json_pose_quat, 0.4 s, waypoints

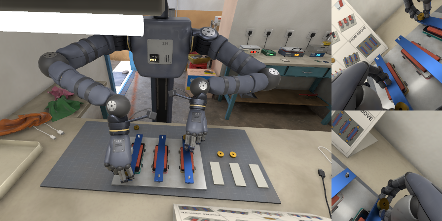R 617 -68 62, 0 1 -100, 99 14 0, 14, tips 12 31 123, 27 60 125, 8 61 125, -10 42 57, -22 42 51. L 478 142 65, 3 0 -100, -99 11 -3, 45, tips 9 -15 124, 23 -74 125, 6 -74 125, -10 -40 66, -22 -39 59. Base. Camera 899 58 533, -80 -2 -60, -4 100 2
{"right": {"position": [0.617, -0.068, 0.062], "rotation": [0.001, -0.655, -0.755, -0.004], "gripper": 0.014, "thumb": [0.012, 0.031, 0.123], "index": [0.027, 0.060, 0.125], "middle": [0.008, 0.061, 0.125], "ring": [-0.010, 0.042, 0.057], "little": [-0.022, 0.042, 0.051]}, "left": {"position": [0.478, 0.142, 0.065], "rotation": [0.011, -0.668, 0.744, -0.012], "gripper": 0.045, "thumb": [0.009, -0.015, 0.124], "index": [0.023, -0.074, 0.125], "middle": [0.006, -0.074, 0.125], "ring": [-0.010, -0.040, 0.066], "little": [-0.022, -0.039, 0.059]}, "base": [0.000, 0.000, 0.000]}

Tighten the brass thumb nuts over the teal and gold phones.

{"right": {"position": [0.617, -0.066, 0.063], "rotation": [-0.001, -0.821, -0.572, 0.000], "gripper": 0.000, "thumb": [0.023, 0.067, 0.107], "index": [0.020, 0.041, 0.117], "middle": [0.005, 0.043, 0.116], "ring": [-0.010, 0.043, 0.055], "little": [-0.021, 0.041, 0.052]}, "left": {"position": [0.465, 0.153, 0.064], "rotation": [0.011, -0.669, 0.743, -0.013], "gripper": 0.040, "thumb": [0.015, -0.020, 0.124], "ring": [-0.010, -0.040, 0.065], "little": [-0.021, -0.039, 0.059]}}
